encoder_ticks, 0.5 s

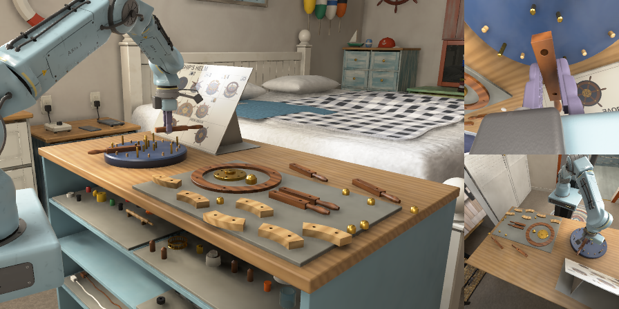R joints -26 53 20 68 -38 72 -145, 579 378 93, 0 -1 -100, 13 99 -1, 17. Torso joints 505. Base. Camera 95 -767 332, 51 82 -25, 85 -53 1
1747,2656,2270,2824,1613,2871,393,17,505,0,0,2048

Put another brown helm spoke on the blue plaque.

1725,2684,2275,2797,1601,2873,378,0,505,0,0,2048
